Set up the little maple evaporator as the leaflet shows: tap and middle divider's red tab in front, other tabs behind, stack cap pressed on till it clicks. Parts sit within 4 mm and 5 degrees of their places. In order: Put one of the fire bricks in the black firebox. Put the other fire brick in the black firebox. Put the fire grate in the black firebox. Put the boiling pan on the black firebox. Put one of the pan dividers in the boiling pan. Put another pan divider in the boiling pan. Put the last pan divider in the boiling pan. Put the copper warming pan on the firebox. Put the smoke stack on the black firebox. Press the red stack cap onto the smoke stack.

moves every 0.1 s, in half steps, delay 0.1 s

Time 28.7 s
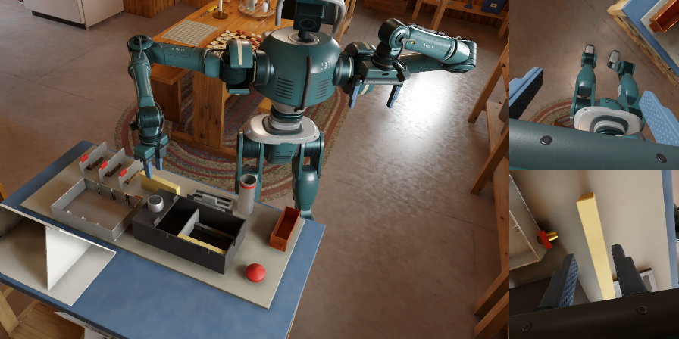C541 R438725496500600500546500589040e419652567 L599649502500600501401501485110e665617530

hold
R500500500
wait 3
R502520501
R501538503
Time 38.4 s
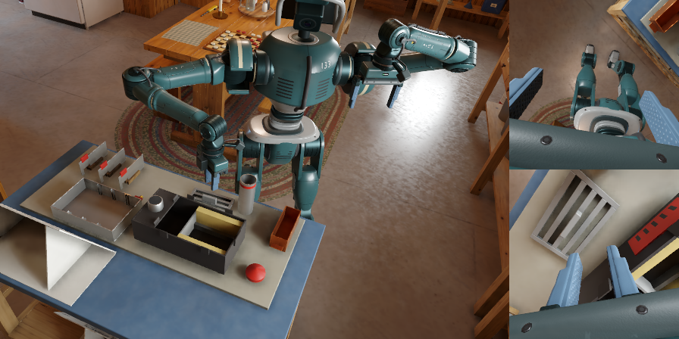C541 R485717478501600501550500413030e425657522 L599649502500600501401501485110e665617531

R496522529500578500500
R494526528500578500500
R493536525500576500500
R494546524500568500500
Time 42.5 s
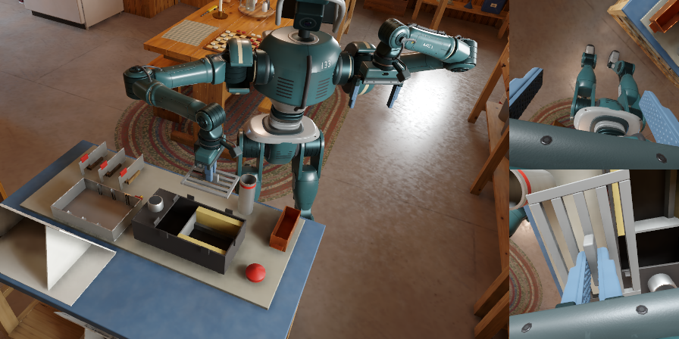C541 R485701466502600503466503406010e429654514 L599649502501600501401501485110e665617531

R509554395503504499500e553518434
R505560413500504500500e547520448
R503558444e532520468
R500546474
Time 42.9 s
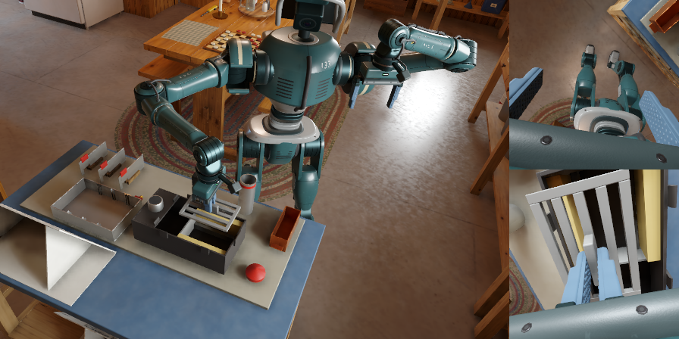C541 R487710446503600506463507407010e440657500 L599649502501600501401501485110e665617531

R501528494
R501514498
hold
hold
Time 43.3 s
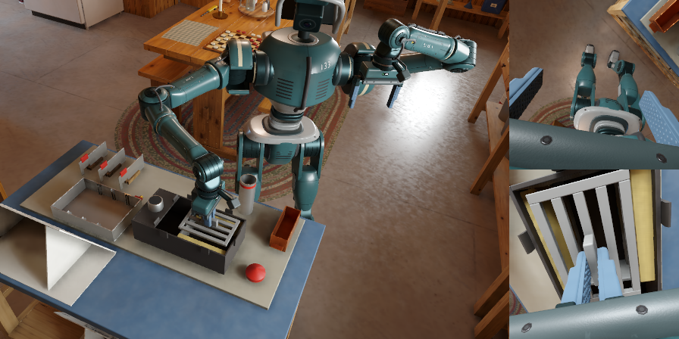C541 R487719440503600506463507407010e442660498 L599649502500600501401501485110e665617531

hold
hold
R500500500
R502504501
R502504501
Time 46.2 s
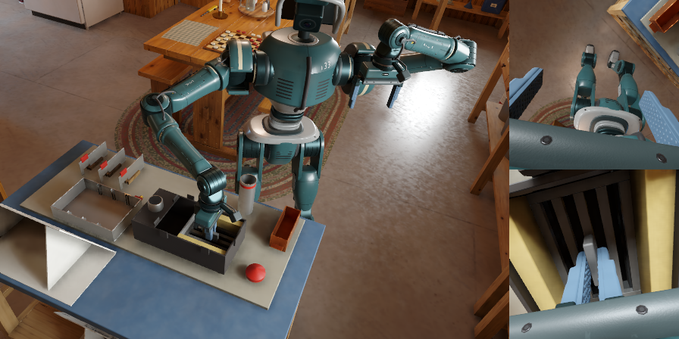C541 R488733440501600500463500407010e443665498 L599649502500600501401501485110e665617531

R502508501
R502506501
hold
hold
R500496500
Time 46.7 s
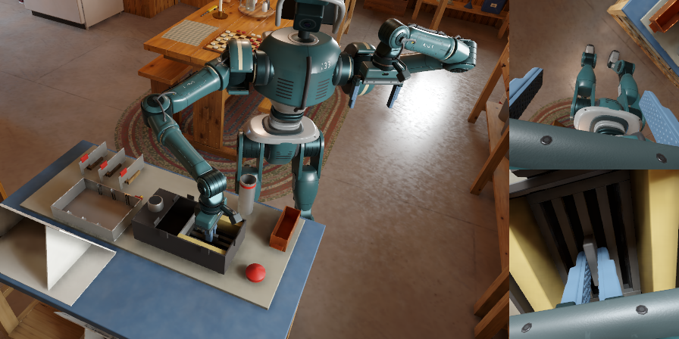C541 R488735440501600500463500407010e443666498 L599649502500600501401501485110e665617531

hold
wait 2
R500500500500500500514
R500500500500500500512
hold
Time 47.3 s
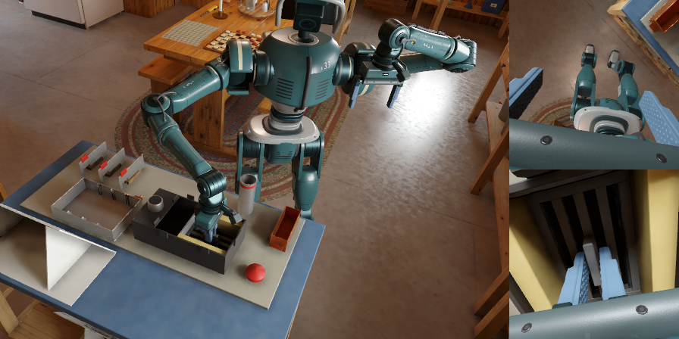C541 R488734440501600500463500407019e443665498 L599649502500600501401501485110e665617531

hold
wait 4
R500502500
hold
hold
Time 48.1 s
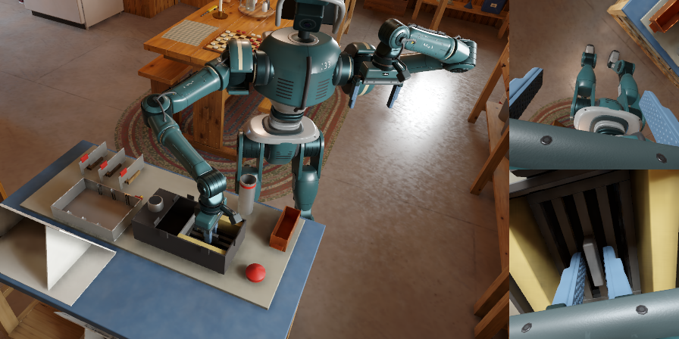C541 R488735440501600500463500407022e443666498 L599649502500600501401501485110e665617531

R500478500
R502454501
R502426501
R493414501
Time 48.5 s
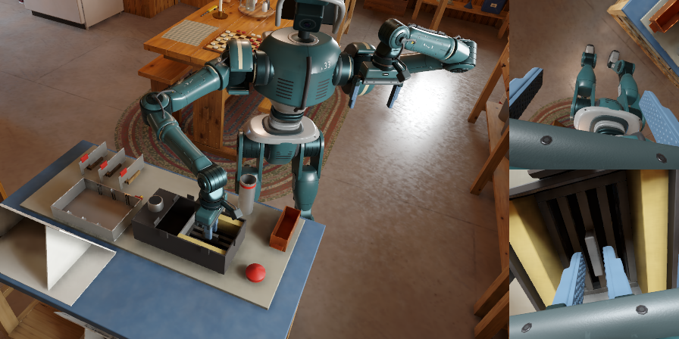C541 R488730440501600500463500407022e443664498 L599649502500600501401501485110e665617531

R458428506
R418450512
R386470516
R373478516500500500510
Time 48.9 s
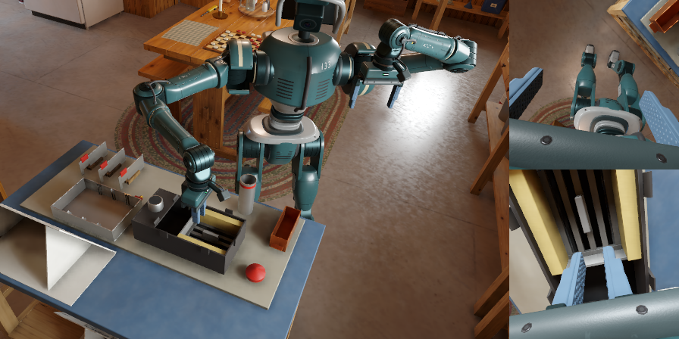C541 R479715441501600500463500407022e437659503 L599649502500600501401500485110e665617531

R366482518
R364486517
R364490517
R361496518
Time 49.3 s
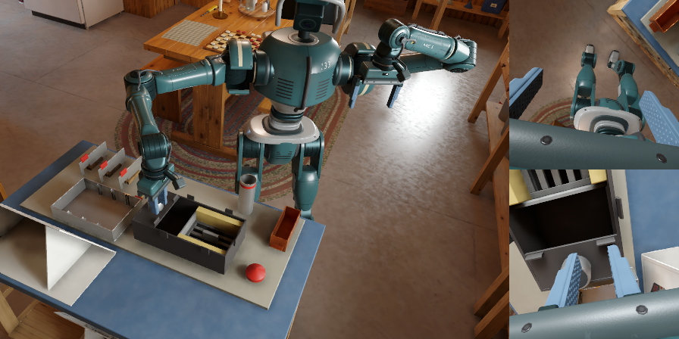C541 R451711444501600500463500407032e428657516 L599649502500600501401500485110e665617531

R362504520
R362510520
R366518518
R369528515
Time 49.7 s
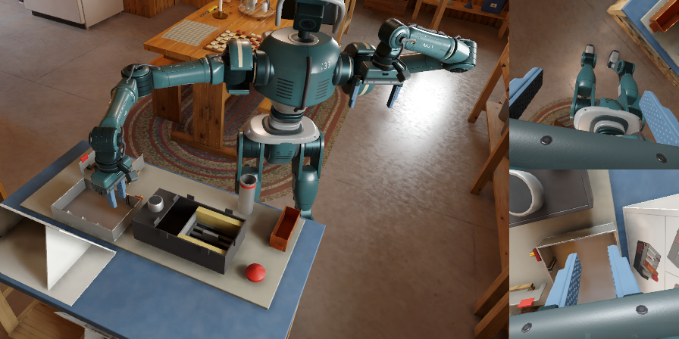C541 R417712449502600500463500407032e424656524 L599649502500600501401500485110e665617531

R383554512499500502500e508506482
R401574511
R436576507
R471570502
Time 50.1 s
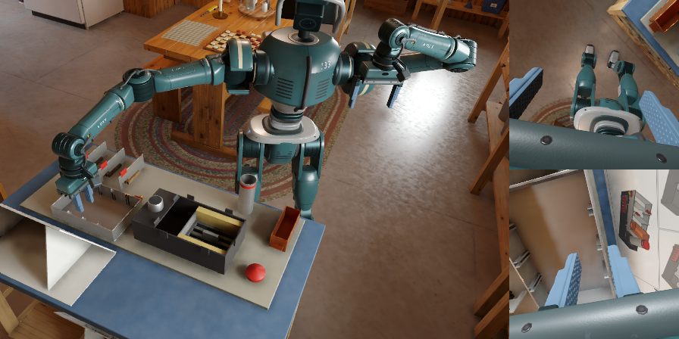C541 R396722452502600500463500407032e426658520 L599649502500600501401501485110e665617531

R492544499
R498520499
R500506500
R501502498
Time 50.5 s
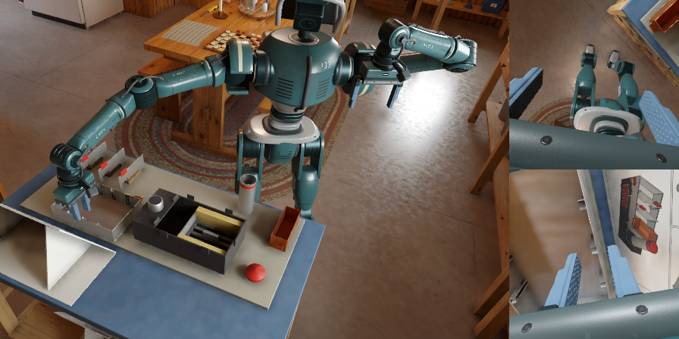C541 R392732452501600499463500407032e428662517 L599649502500600501401501485110e665617531

hold
hold
R501526498
R501550498
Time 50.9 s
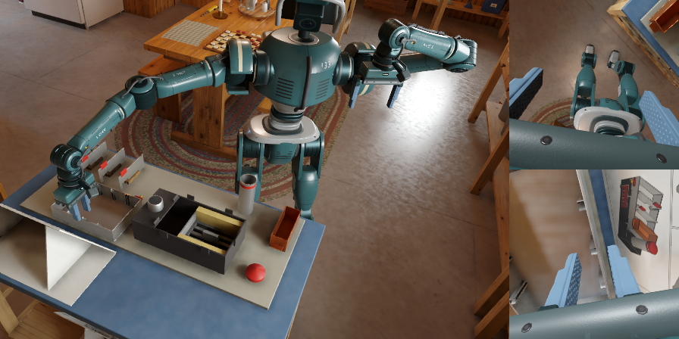C541 R392732452501600499463500407032e428662516 L599649502500600501401501485110e665617531

R501554498
R501544498
R500528500
R500514500
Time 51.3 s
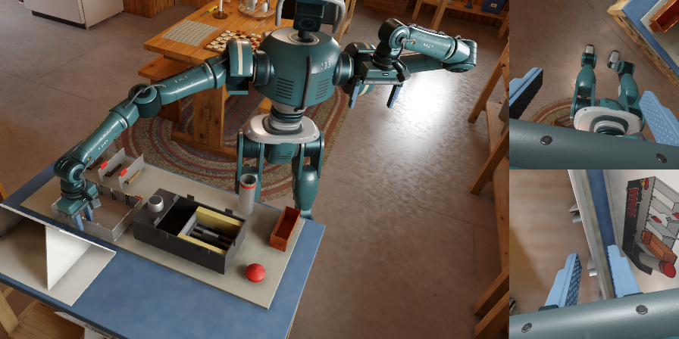C541 R392743452501600500463500407032e431667513 L599649502500600501401501485110e665617531

hold
hold
R500500500500500500468
hold
hold
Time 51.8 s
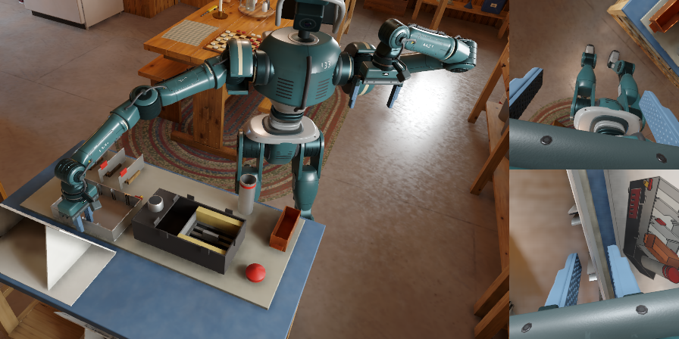C541 R392744452501600499463500407031e432668512 L599649502500600501401501485110e665617531

hold
hold
hold
hold
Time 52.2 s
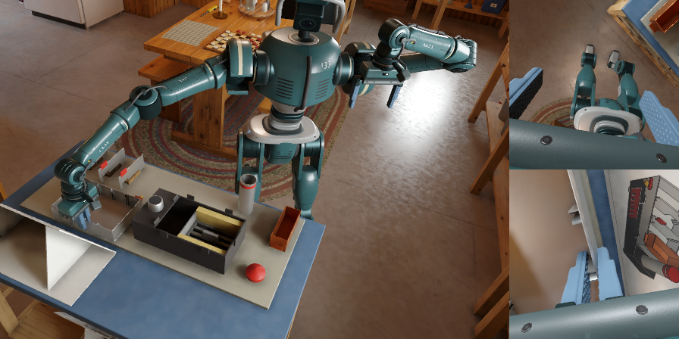C541 R392744452501600499463500407010e432668512 L599649502500600501401501485110e665617531

hold
R500478500
R500452500
R504418502
R513392499
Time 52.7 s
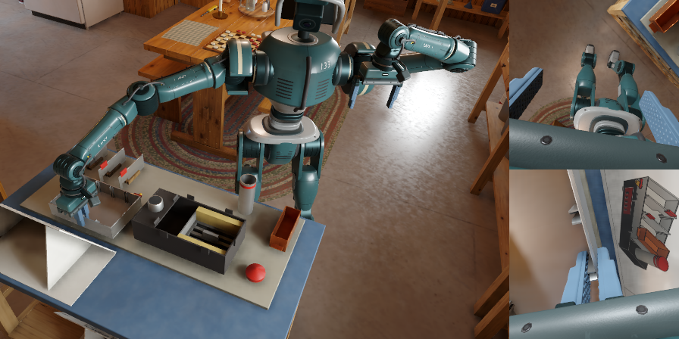C541 R391740451500600498463499407010e430665514 L599649502501600501401501485110e665617531

R527378494
R538380488
R559388480
R581398474
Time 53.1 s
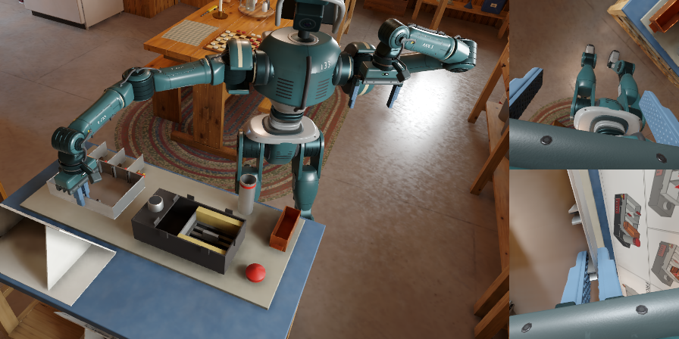C541 R398713450500600499463499407010e426657520 L599649502501600501401501485110e665617531

R598418471
R610442468
R618464465
R625482463e521492461 Le500502500
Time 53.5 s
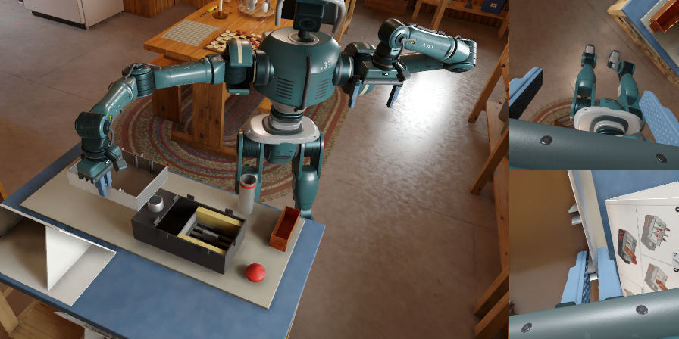C541 R419698443500600498462498407010e427653519 L599649502501600501401501485110e665617531

R631496461e526494455
R629504460e534500447
R629516460e541504442
R626526461e546508439
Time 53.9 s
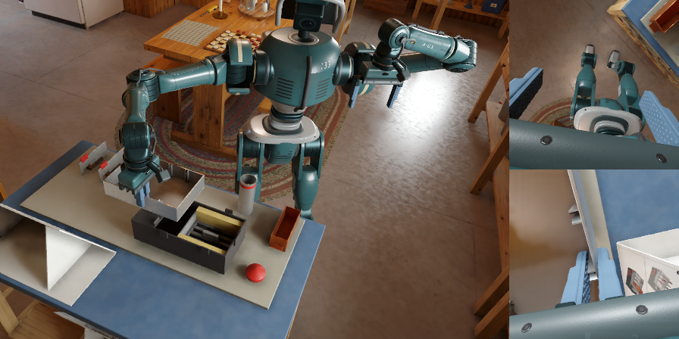C541 R446698434500600498462498407010e432653510 L599649502500600501401501485110e665617531

R623534464e550512441
R613540471e549512447
R583546480
R554546487
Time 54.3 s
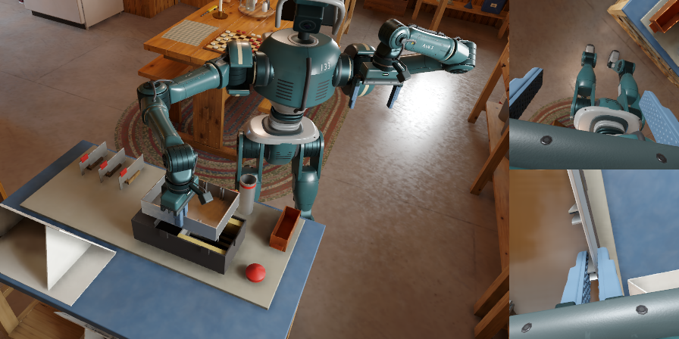C541 R472707427500600498462498407010e442655498 L599649502500600501401501485110e664618531

R522532494
R504514500
hold
hold
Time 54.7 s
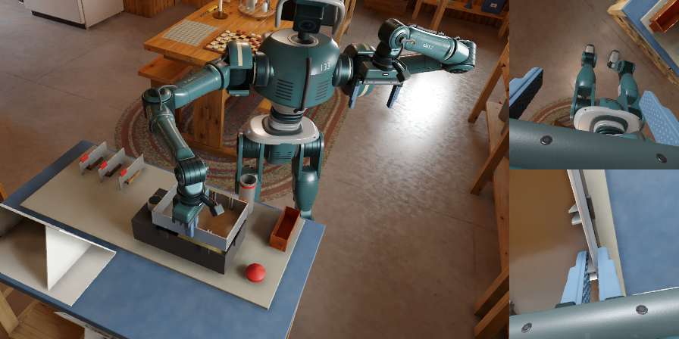C541 R476713426500600498463499407010e446658495 L599649502500600501401501485110e664618531

hold
R502496501505500498500
hold
hold
R499500502
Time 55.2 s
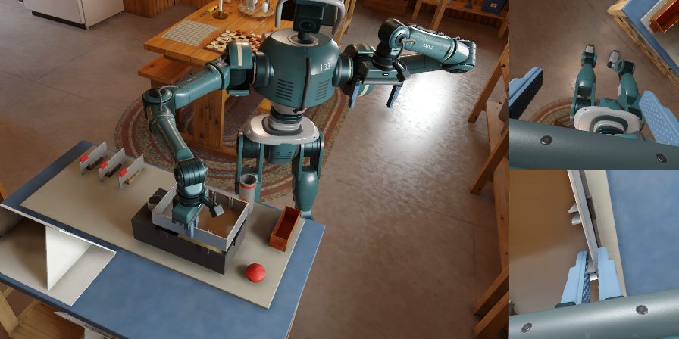C541 R476713426501600499463500407010e446658494 L599649502500600501401501485110e664618531

R499504502
R501504503504500500500
R502502501
R502504501
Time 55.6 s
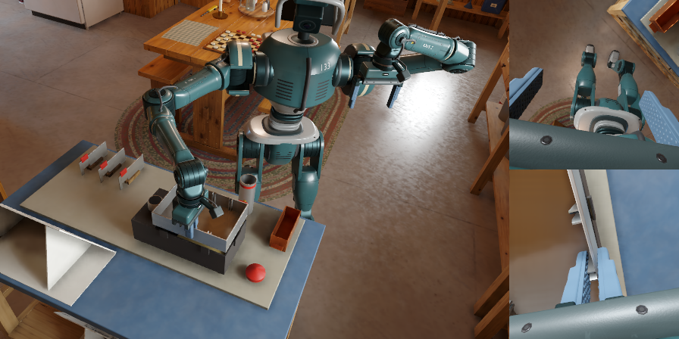C541 R476715426501600500463500407010e446658494 L599649502500600501401501485110e664618531

R502504501
R499504502
R499504502
R501504503
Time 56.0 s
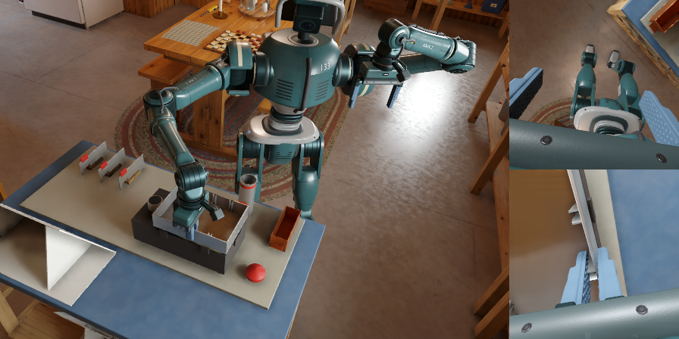C541 R476716425501600500463501407010e447659494 L599649502500600501401501485110e664618531

R502502501
R502502501
R501504503
R501504503
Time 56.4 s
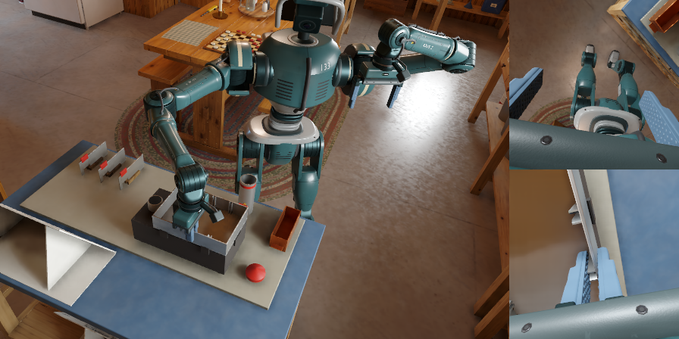C541 R476718425501600500463500407010e447660494 L599649502500600501401501485110e664618531

R501502503
R501502503
R501502503
hold
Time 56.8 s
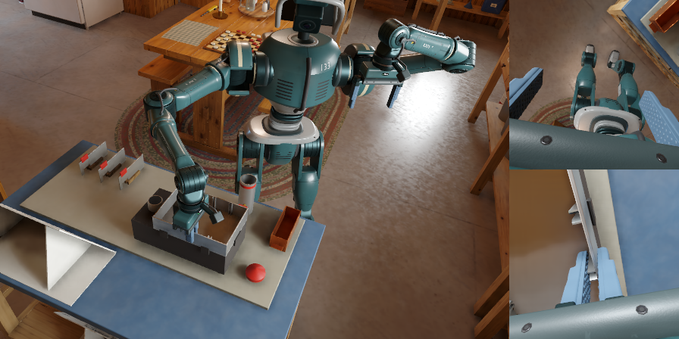C541 R476719426501600500463500407010e447660494 L599649502500600501401501485110e664618531

hold
R500496500503500499500
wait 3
R500500500500500500516
hold
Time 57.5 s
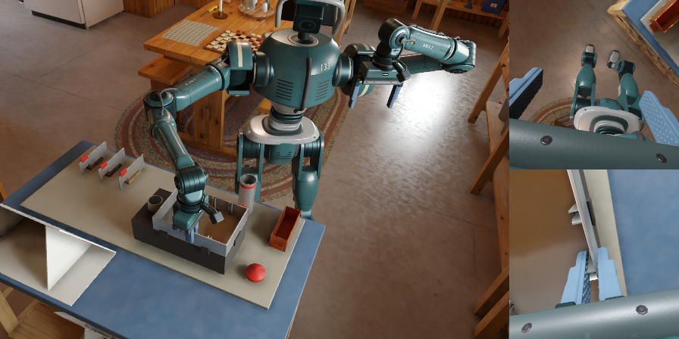C541 R476719425501600500463500407010e447660494 L599649502500600501401501485110e664618531

hold
hold
hold
hold
R499482502
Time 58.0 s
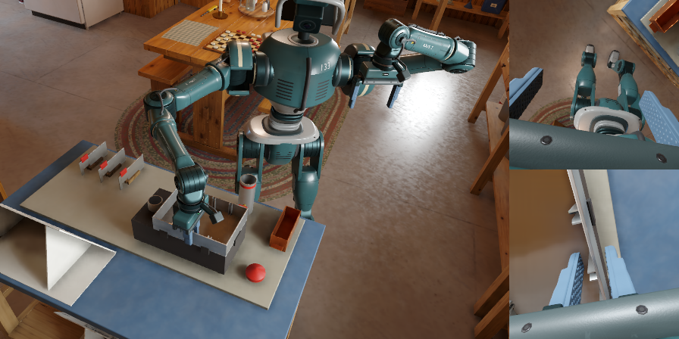C541 R476719425501600500463500407026e447660494 L599649502500600501401501485110e664618531

R498460505
R488436517500494500500
R473426532500484500500
R448444558500470500500
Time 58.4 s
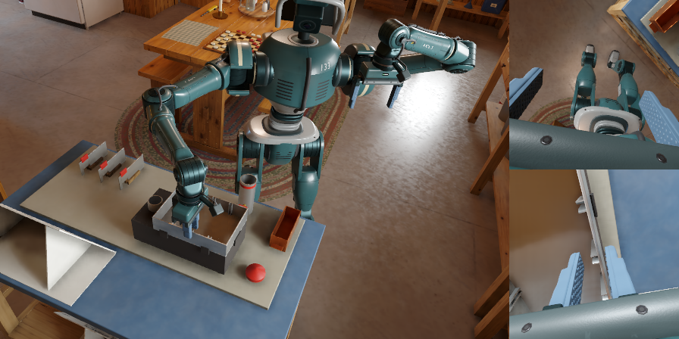C541 R475711427501600500465500406026e445657496 L599649502500600501401501485110e664618531

R425470585500456500503
R413492599503450499500
R409506604503450499495
R411514603502450501500
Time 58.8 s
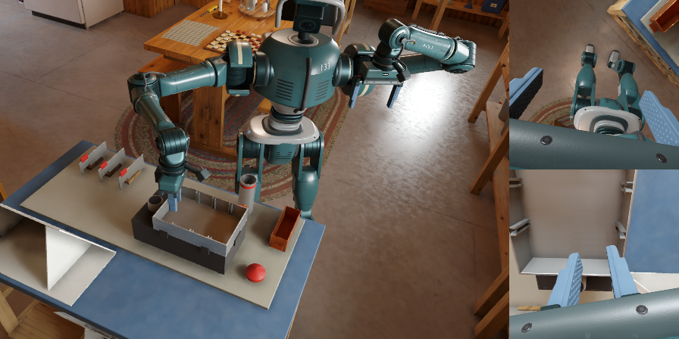C541 R461703443501600500493500400029e431655512 L599649502500600501401501485110e664618531

R412518606500450500500
R413522604501450498500
R414524602502450501500
R415526600502450501500
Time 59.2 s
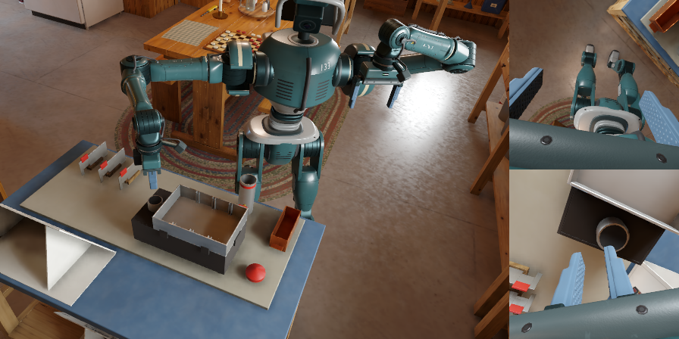C541 R442707465501600500530500405024e420654538 L599649502500600501401500485110e664618531

R413528599500450500500e494494613
R413530599500450500500e505498609
R415530598500452500500e511494599
R418534597502452501500e517490590
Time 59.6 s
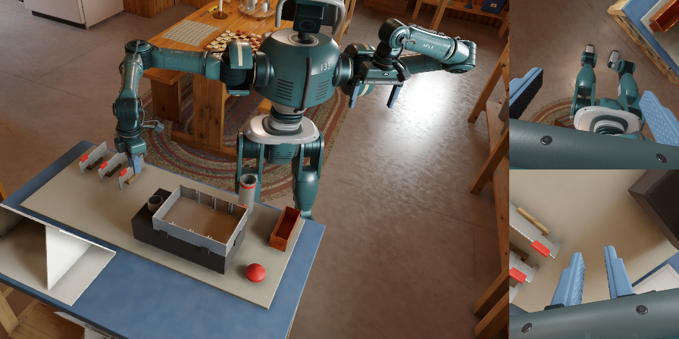C541 R423713487501600500563500422024e419653562 L599649502500600501401500485110e664618531

R421536594500452500500e520492579
R421540596500452500500e521498571
R420542594500454500500e521500557
R434544576500468500500e515502540
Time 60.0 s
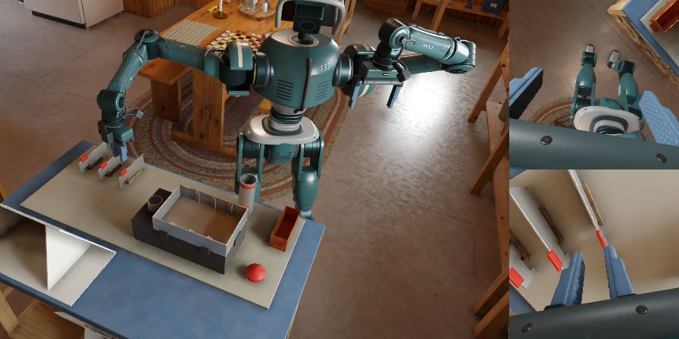C541 R408719505501600501583500445024e423651580 L599649502500600501401501485110e664618531

R454538554502484501500e509506524
R475524526
R492514508
hold
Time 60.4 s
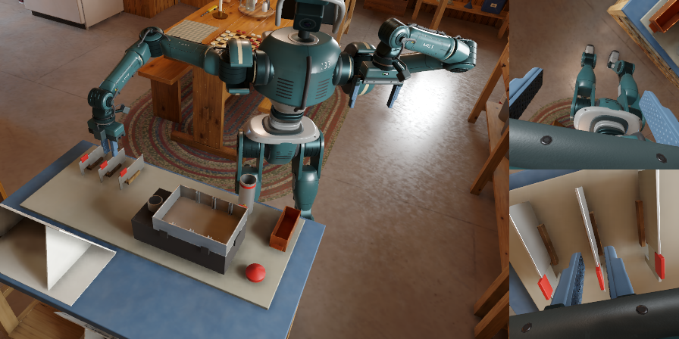C541 R396728520501600501593500462024e425652586 L599649502500600501401501485110e665617531

hold
hold
R500500500
R500504500
R500520500
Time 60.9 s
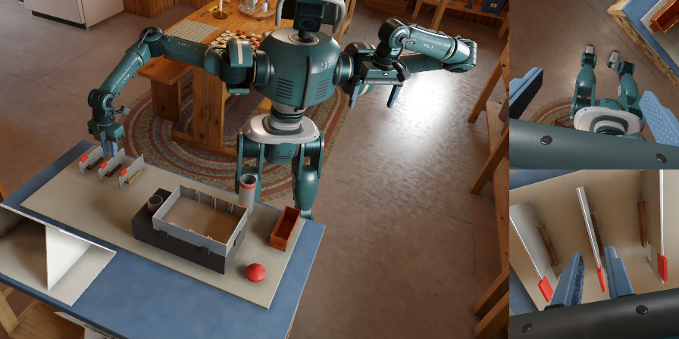C541 R395729520500600501593500462024e425652586 L599649502500600501401501485110e665617531

R498536499
R499542497
R501538498
R501524498
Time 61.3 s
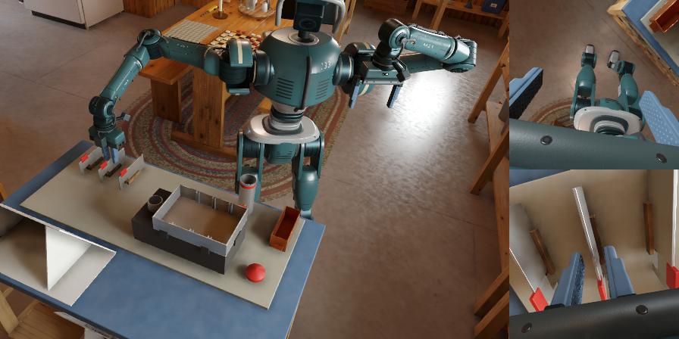C541 R395736520501600502593500462024e424653584 L599649502500600501401501485110e665617531

R500512500
hold
hold
R500500500498500499476
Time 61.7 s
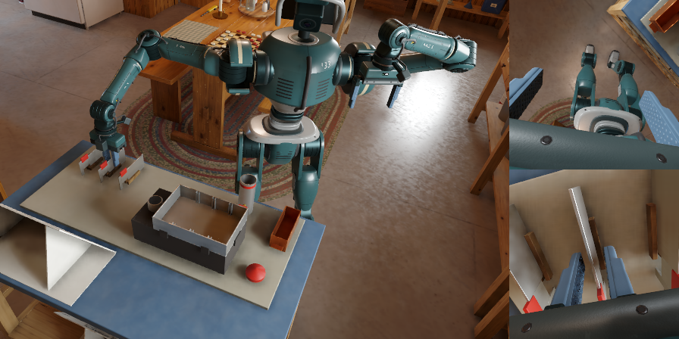C541 R395739519500600501593500462024e423653582 L599649502500600501401501485110e665617531

hold
R500500500500500500500
hold
hold
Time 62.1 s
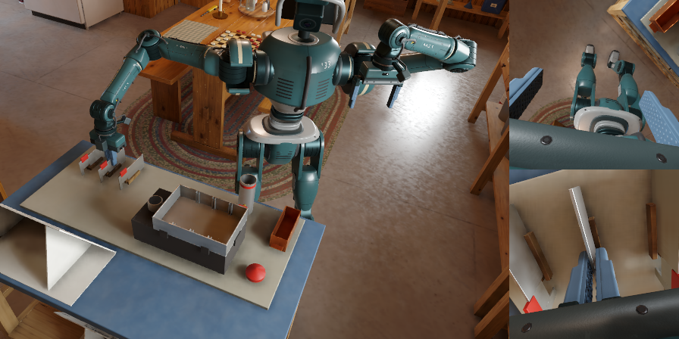C541 R395739519501600501593500462003e424653583 L599649502500600501401501485110e665617531

R500500500
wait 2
R500480500e504502511
R503454497e505496518
R517426486e506488516 Le500500500
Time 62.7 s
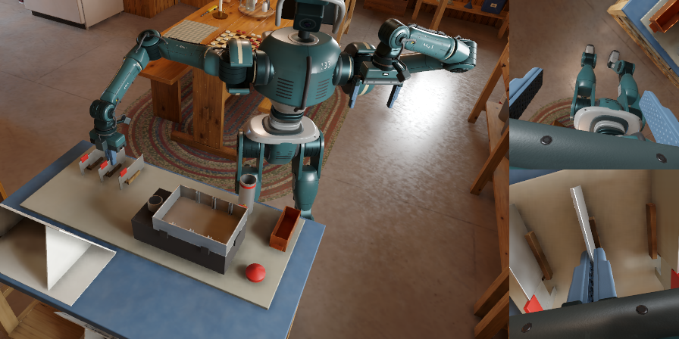C541 R395737519501600501593500462002e424653583 L599649502500600501401501485110e665617531

R534408473e505484509
R555408454500500500500e499486497
R573418438e491488476
R587432427e484494458
